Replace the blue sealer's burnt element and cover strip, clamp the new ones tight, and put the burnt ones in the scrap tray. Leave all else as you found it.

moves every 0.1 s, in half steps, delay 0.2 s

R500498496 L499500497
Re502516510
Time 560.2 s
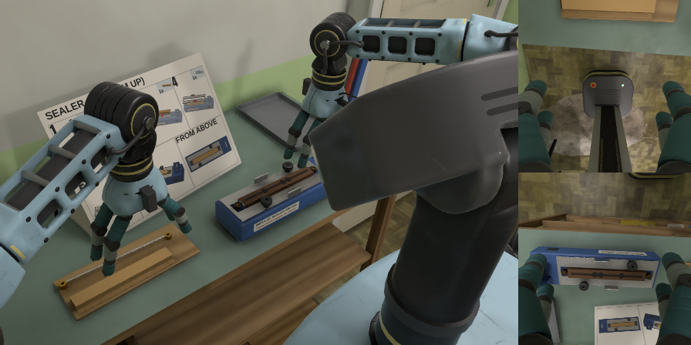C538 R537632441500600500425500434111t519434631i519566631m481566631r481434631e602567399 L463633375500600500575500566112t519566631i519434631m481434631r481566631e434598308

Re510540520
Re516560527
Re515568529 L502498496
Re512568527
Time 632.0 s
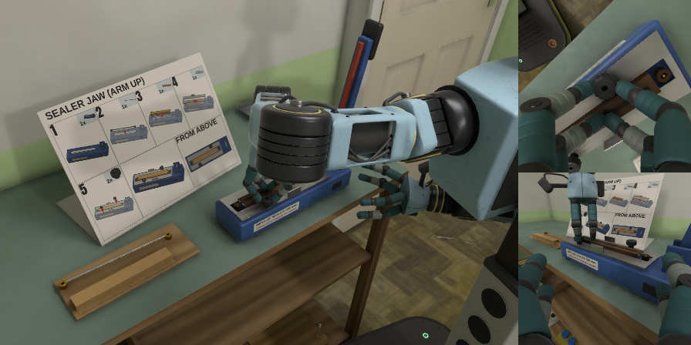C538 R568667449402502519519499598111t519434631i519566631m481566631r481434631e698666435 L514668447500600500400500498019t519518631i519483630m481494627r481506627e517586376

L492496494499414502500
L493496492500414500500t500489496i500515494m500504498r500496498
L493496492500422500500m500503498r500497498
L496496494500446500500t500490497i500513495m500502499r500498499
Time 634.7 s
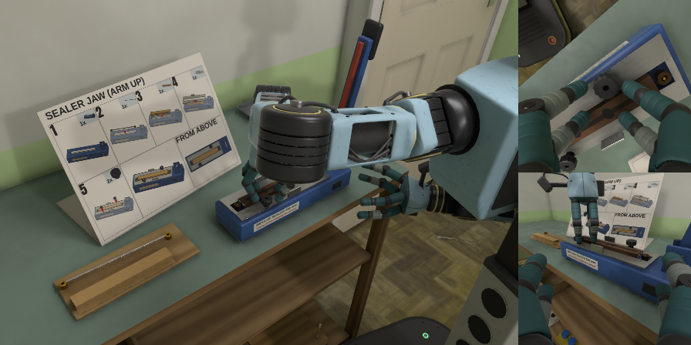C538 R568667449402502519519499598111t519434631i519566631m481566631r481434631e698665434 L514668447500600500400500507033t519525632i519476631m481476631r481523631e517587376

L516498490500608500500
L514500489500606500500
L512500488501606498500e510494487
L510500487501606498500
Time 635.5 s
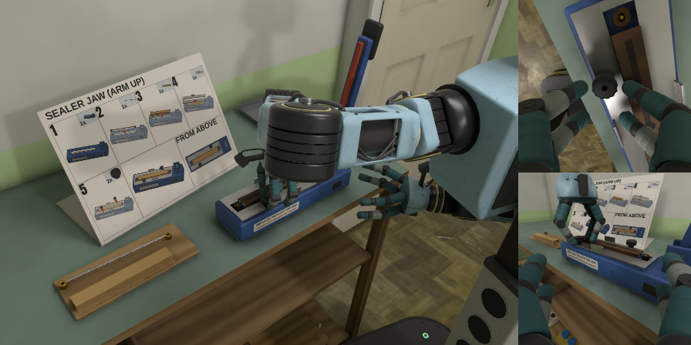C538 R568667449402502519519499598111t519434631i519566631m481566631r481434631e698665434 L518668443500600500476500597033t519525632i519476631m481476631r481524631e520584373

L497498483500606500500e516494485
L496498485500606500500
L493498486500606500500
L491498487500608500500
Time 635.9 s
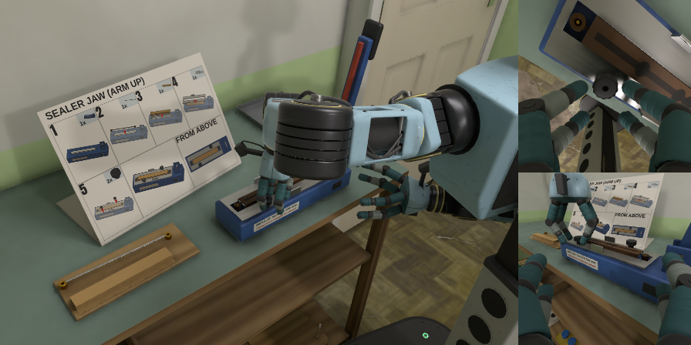C538 R568667449402502519519499598111t519434631i519566631m481566631r481434631e698665434 L518668440500600500538500592033t519525632i519476631m481476631r481524631e523582371

L489498490500608500500
L488498492500608500500
L485500493500606500500e503504495
L485500495500606500500
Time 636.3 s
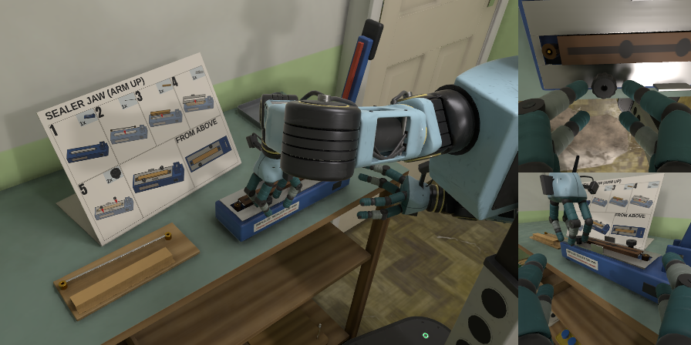C538 R568667449402502519519499598111t519434631i519566631m481566631r481434631e698665435 L516668438500600500586500552033t519525632i519476631m481476631r481524631e525581370

L485500500500606500500
L486498502500608500500
L484500506500608500500
L485500508500608500500e491512505
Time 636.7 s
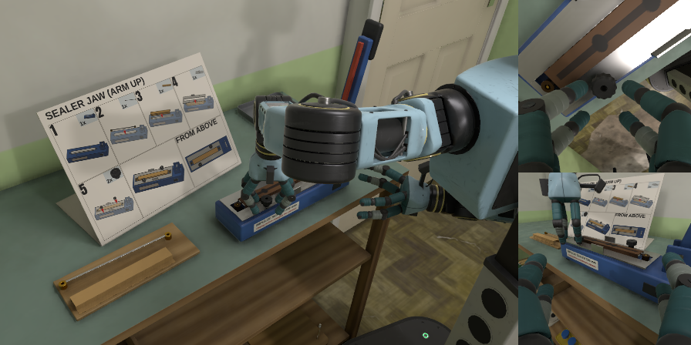C538 R568667449402502519519499598111t519434631i519566631m481566631r481434631e698665434 L513668437500600500600500491033t519525632i519476631m481476631r481524631e525581369

L487500509500606500500
L490500513500606500500
L493500510500584500500
L497500507500552500500
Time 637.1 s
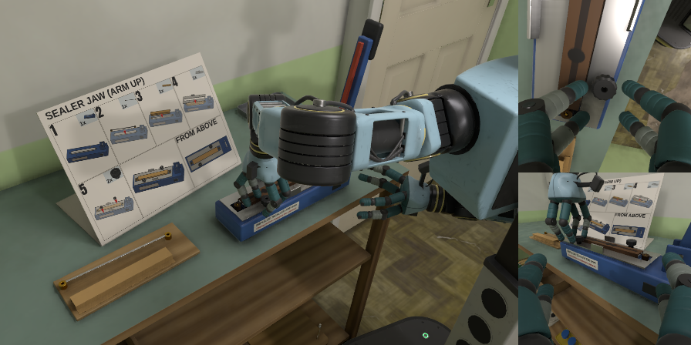C538 R568667449402502519519499598111t519434631i519566631m481566631r481434631e698665434 L511668439500600500575500434033t519525632i519476631m481476631r481524631e524583370

hold
hold
hold
hold
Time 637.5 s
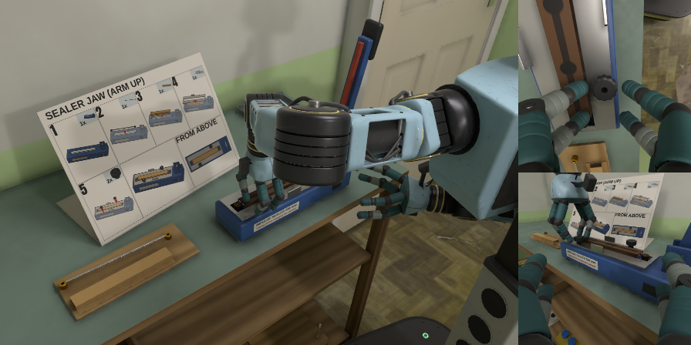C538 R568667449402502519519499598111t519434631i519566631m481566631r481434631e698665434 L510669440501600500552499414033t519525632i519476631m481476631r481524631e522584371

Lt500494499i500505500m500504500r500496500
hold
Lt500494499i500505500m500504500
Lt500495500i500505500m500504500r500496500
L503498499499494502500t500501500i500501500m500504500
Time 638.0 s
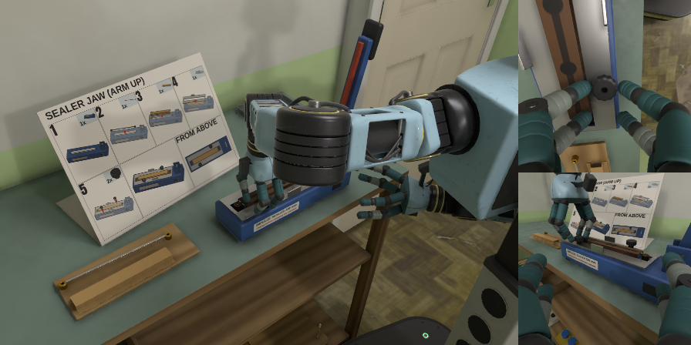C538 R568667449402502519519499598111t519434631i519566631m481566631r481434631e698665434 L510669440500600500552500414025t519520631i519479631m481479631r481521631e522584371

L506498496499468502500m500504500r500496500
L510500493500442500500t500496499i500507498m500505499r500496499
L512500492500424500500t500489496i500517494m500513495r500487495
L513498491500418500500t500483494i500525489m500520491r500480491e509498491
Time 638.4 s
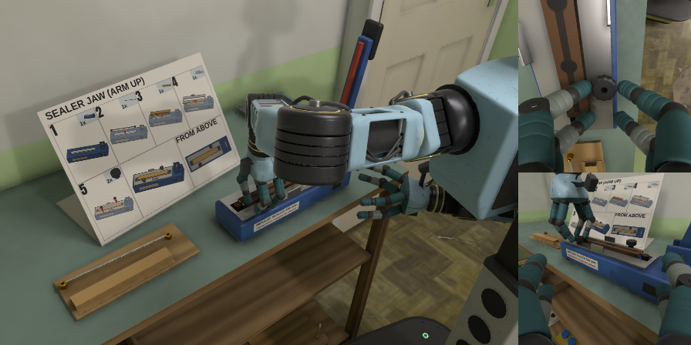C538 R568667449402502519519499598111t519434631i519566631m481566631r481434631e698665434 L510668439500600499560500420025t519520631i519479632m481483631r481517630e523583371

L513498491500416500500i500525489m500518491
L514498493500414500500t500485494i500526488m500512494r500488494
L515498496500414500500r500490495
L517498497500414500500
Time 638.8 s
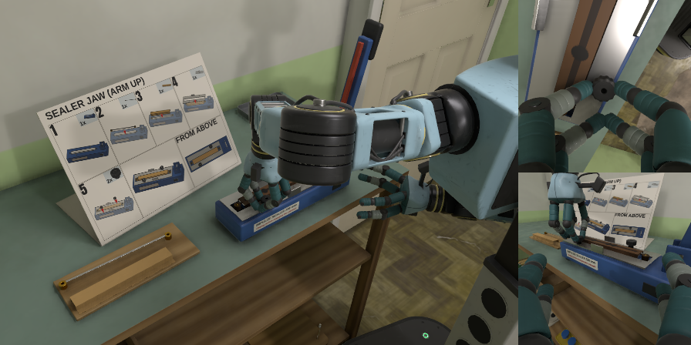C538 R568667449402502519519499598111t519434631i519566631m481566631r481434631e698665434 L512669438500600500590500457018t519516630i519481631m481495626r481506626e524583370

L517496497500414500500
L518496499500414500500
L517496501500414500500
L517498501500416500500e500504500
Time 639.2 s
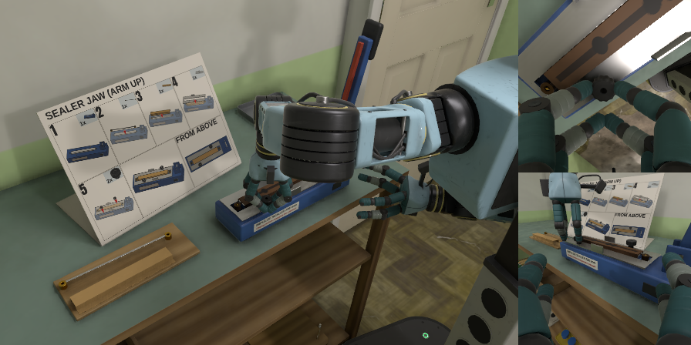C538 R568667449402502519519499598111t519434631i519566631m481566631r481434631e698665434 L514669438500600500600500506018t519516630i519481631m481495626r481506626e525581369

L516496503500416500500
L517496506500414500500
L515496507500414500500
L514496509500414500500
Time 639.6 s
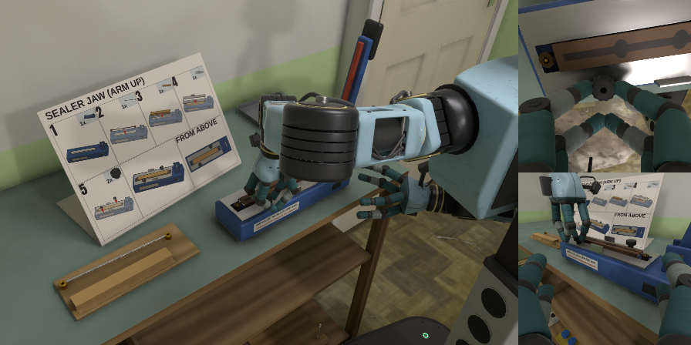C538 R568667450402502519519499598111t519434631i519566631m481566631r481434631e698665434 L516669439500600500584500554018t519516630i519481631m481495626r481506626e525582370

L513496510500414500500
L512498512500414500500
L510498511500414500500
L508498510500416500500e491510505
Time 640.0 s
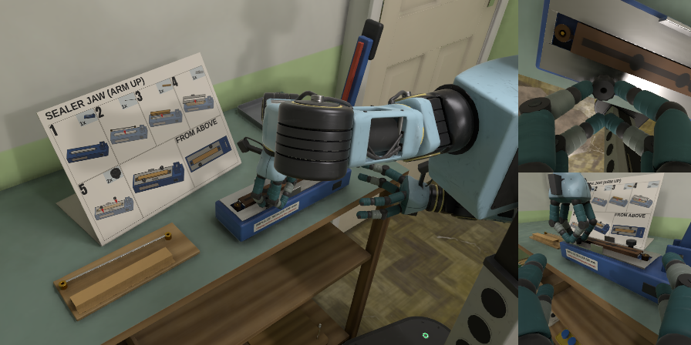C538 R568667449402502519519499598111t519434631i519566631m481566631r481434631e698665434 L518669441500600500542500591018t519516630i519482631m481495626r481506626e523582371

L508496512500416500500
L506496511500414500500
L505496513500414500500
L503496512500414500500
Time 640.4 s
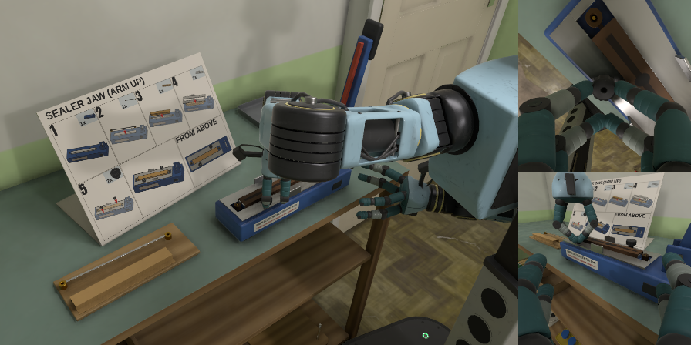C538 R568667450402502519519499598111t519434631i519566631m481566631r481434631e698665434 L518669442500600500499500600018t519516630i519482631m481495626r481506626e521583372

L502496514500414500500
L500498513499414502500
L499498513499414502500e490514507
L497498512500414500500
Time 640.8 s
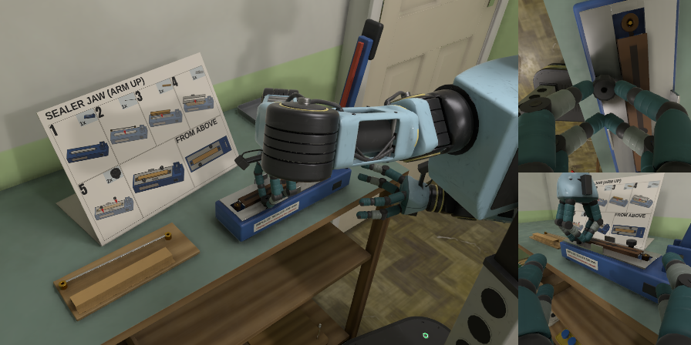C538 R568667449402502519519499598111t519434631i519566631m481566631r481434631e698665434 L518668445501600500451500587018t519517630i519482631m481495626r481506626e520584374

L495498511500414500500
L493498510500414500500
L492498507500414500500
L492498507500414500500
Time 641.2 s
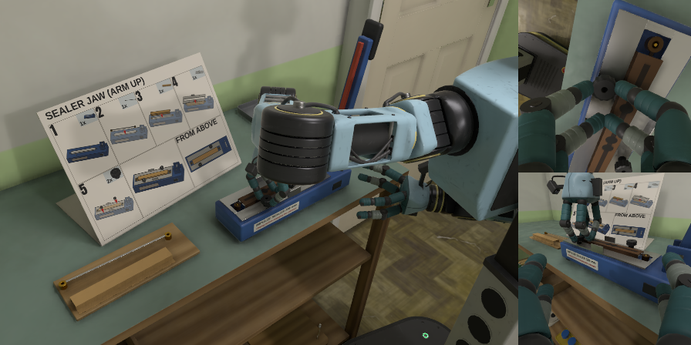C538 R568667449402502519519499598111t519434631i519566631m481566631r481434631e699666435 L516669446500600500415500552018t519517630i519482631m481495626r481506626e518586375

L491498505500414500500
L492498503499416502500
L491498500499414502500
L491496500500414500500e502502496
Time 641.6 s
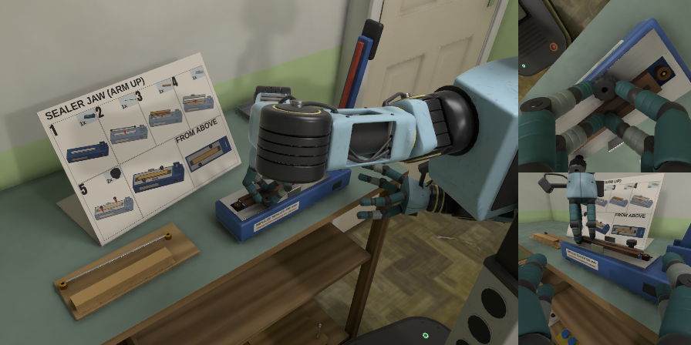C538 R568667449402502519519499598111t519434631i519566631m481566631r481434631e699666435 L514669447500600499400501504018t519517630i519483631m481495626r481506626e518586376

L490494498502414501500
L491494496502414501500
L491494496500414500500
L494494495500420500500
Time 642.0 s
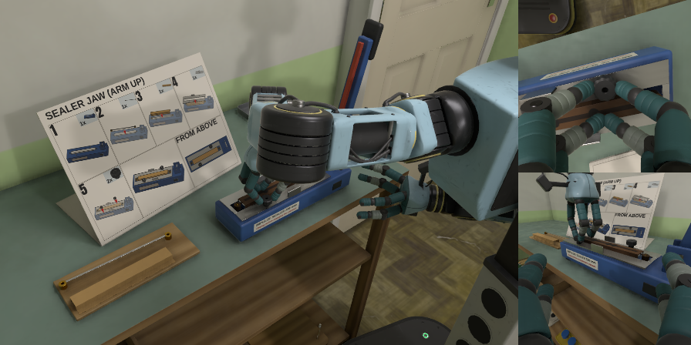C538 R568667449402502519519499598111t519434631i519566631m481566631r481434631e699666435 L512668446500600500410500455018t519517630i519483631m481495626r481506626e518586376

L497494497500446500500
L500494500500472500500
hold
hold
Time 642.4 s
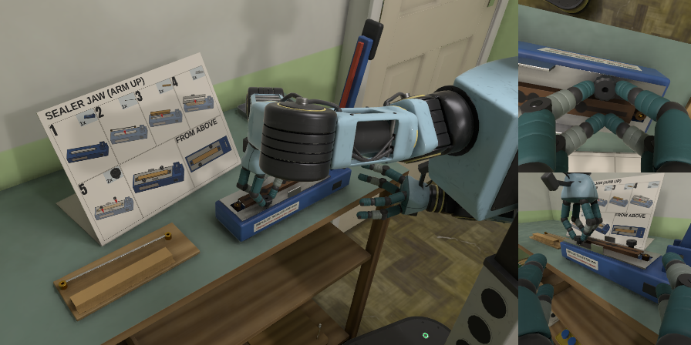C538 R568667449402502519519499598111t519434631i519566631m481566631r481434631e699666435 L510668445500600500436500423018t519517630i519483631m481495626r481506626e519585375

hold
L502498501
hold
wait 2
L502498501
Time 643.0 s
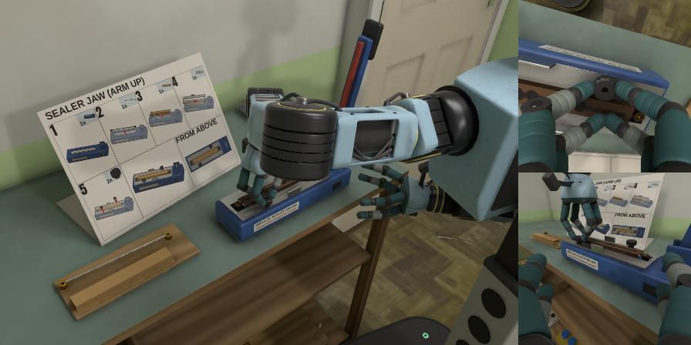C538 R568667449402502519519499598111t519434631i519566631m481566631r481434631e699666435 L510668445500600500437500422018t519517630i519483631m481495626r481506626e519585375

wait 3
Lt500485495i500522491m500509496r500491496
Lt500493498i500510496m500504498r500496498
Lt500501500i500499500m500499500r500501500
Lt500503500i500497500m500498500r500503500
Lt500504500i500496500m500496500r500504500
Lt500506500i500495500m500490502r500510502
Lm500487503r500512503
Lt500502500m500488503r500511503
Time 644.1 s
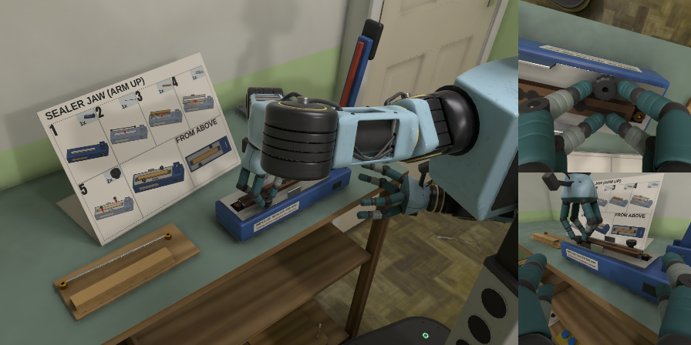C538 R568667449402502519519499598111t519434631i519566631m481566631r481434631e698666435 L510668445500600500437500422024t519520631i519480631m481492627r481509627e519585375

Lm500491503r500508503
L505500504500524500500r500505502
L509500509500560500500m500497501
L513498510500588500500
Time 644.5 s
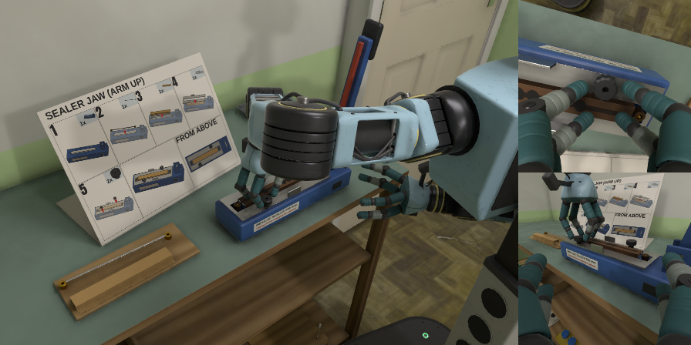C538 R568667449402502519519499598111t519434631i519566631m481566631r481434631e698666435 L510668445500600500437500422032t519524631i519476631m481479630r481521630e519585375

L517498510500602500500r500502500
L518498508500606500500m500499500
L520500505500608500500r500501500
L519500502500608500500
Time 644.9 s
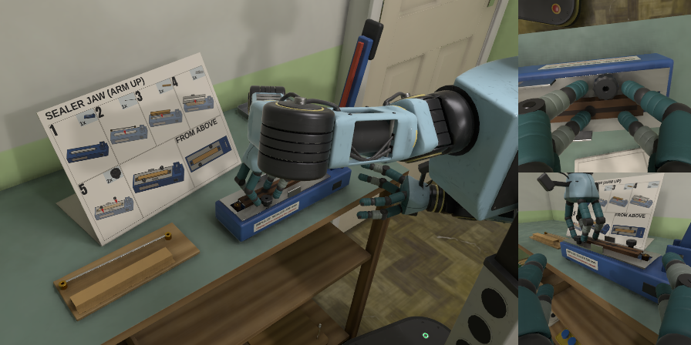C538 R568667449402502519519499598111t519434631i519566631m481566631r481434631e698666435 L512668447500600500411500455032t519524631i519476631m481477631r481523631e518586376

L518500499500606500500e502504496
Re500500500 L517498497500606500500
L517498492500606500500
L518498491500606500500
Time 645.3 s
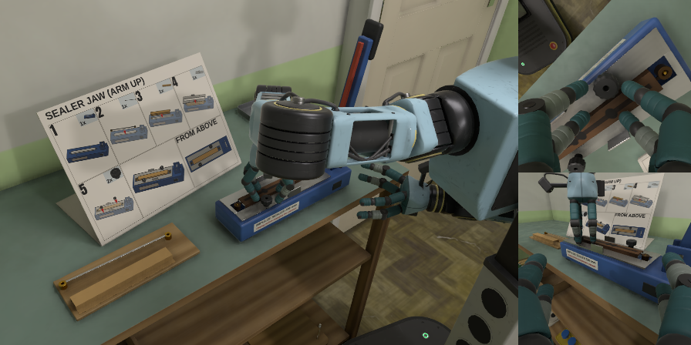C538 R568667449402502519519499598111t519434631i519566631m481566631r481434631e698666435 L515668447500600499401500516032t519524631i519476631m481476631r481524631e518586376

L516500490500606500500
L514500489500608500500e510496487
L511500485500608500500
L509498485501608498500
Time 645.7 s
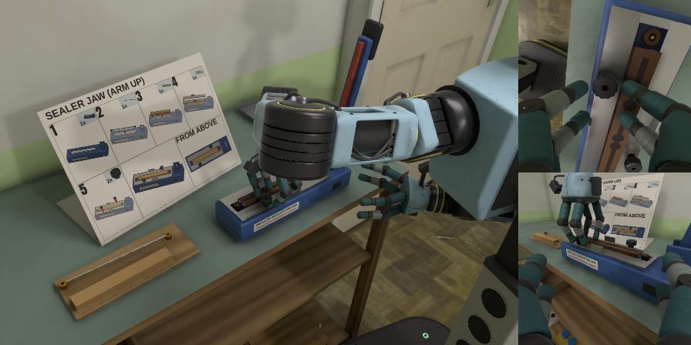C538 R568667449402502519519499598111t519434631i519566631m481566631r481434631e698666435 L517668446500600500430500571032t519524631i519476631m481476631r481524631e519585375

L508498484501606498500
L503498484500606500500
L499500482500606500500
L495498482500608500500
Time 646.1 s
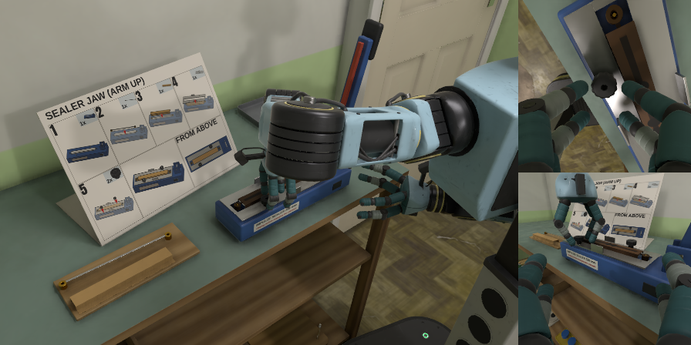C538 R568667449402502519519499598111t519434631i519566631m481566631r481434631e698666435 L519668443500600500486500599032t519524631i519476631m481476631r481524631e521584373

L495498482500608500500e513496486
L492498485500608500500
L491500487500606500500
L487500490500606500500
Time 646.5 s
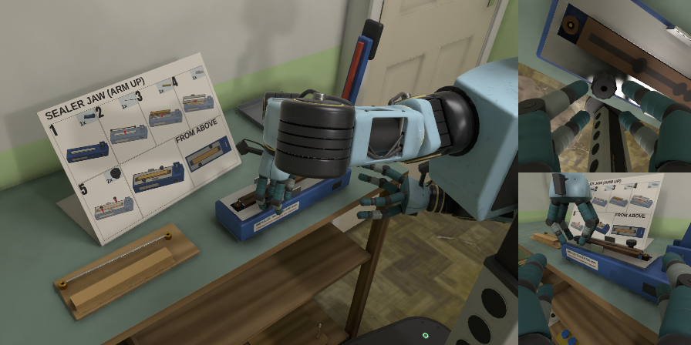C538 R568667449402502519519499598111t519434631i519566631m481566631r481434631e698666435 L518668440500600500547500588032t519524631i519476631m481476631r481524631e523582371

L486498491500606500500
L485498493500608500500
L485498495500608500500e502506496
L483500499500608500500
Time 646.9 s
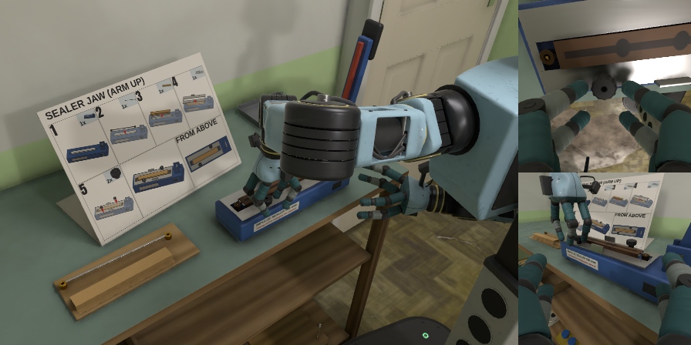C538 R568667449402502519519499598111t519434631i519566631m481566631r481434631e698665435 L516668438500600500590500544032t519524631i519476631m481476631r481524631e525581370

L484500501500606500500
L484498506500606500500
L485498508500606500500
L486498511500608500500
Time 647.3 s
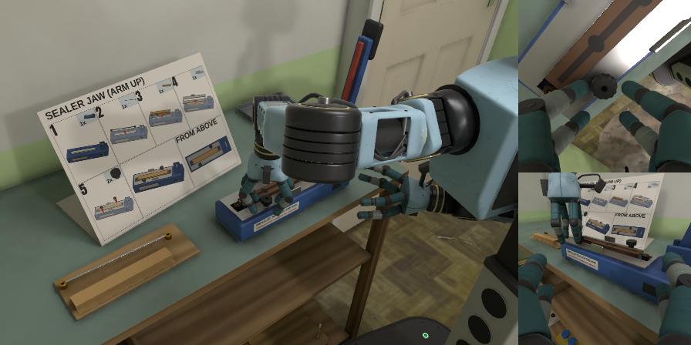C538 R568667449402502519519499598111t519434631i519566631m481566631r481434631e698665434 L513668437500600500598500482032t519524631i519476631m481476631r481524631e525582369

L490498513500606500500e489516506
L495500511500582500500
L497500507500548500500
hold
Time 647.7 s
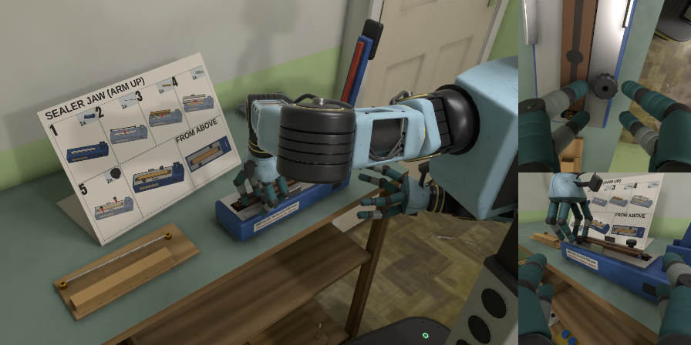C538 R568667449402502519519499598111t519434631i519566631m481566631r481434631e698665435 L510668439500600500563499423032t519524631i519476631m481476631r481524631e523584370

hold
hold
hold
Lt500496500i500505500m500505500r500495500
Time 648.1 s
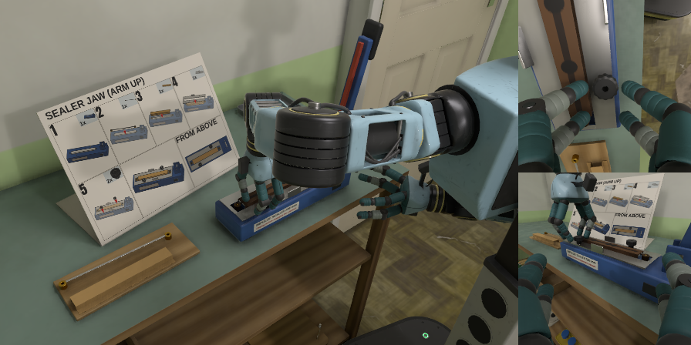C538 R568667449402502519519499598111t519434631i519566631m481566631r481434631e698665435 L509668440500600500552499414032t519524631i519476631m481476631r481524631e522584371

hold
Lt500496500i500505500
Lt500496500i500505500m500505500r500496500
Lt499500500i500502500m500502500r500499500
Lt500494498i500511496m500510497r500490497
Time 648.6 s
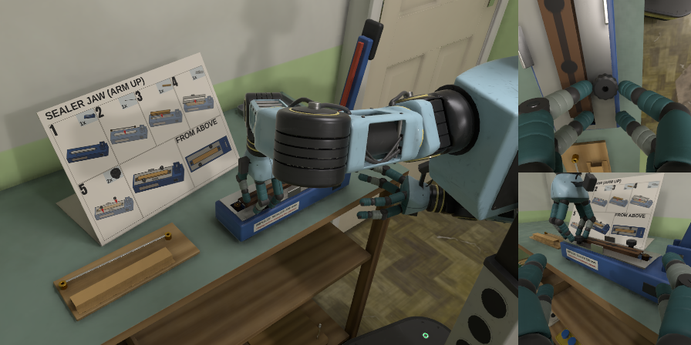C538 R568667449402502519519499598111t519434631i519566631m481566631r481434631e698665435 L509668440500600500552499415024t519520631i519480631m481481631r481519631e522584371

Lt500488496i500520492m500518493r500482493
Lt500485494i500524489m500521490r500478490
L503498499500492500500m500515492r500485492
L507498494500466500500t500483494i500525489m500511494r500488494
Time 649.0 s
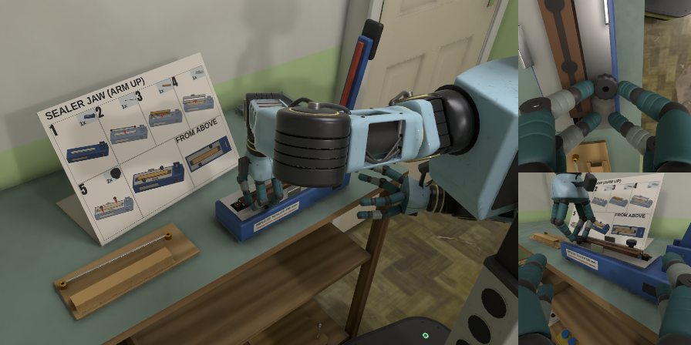C538 R568667449402502519519499598111t519434631i519566631m481566631r481434631e698665435 L509668440500600500552499415021t519519630i519482631m481493627r481508627e522584371

L510498492500440500500t500484494r500489495
L513498491499422502500m500511495
L515496492499416502500
L515496492500416500500
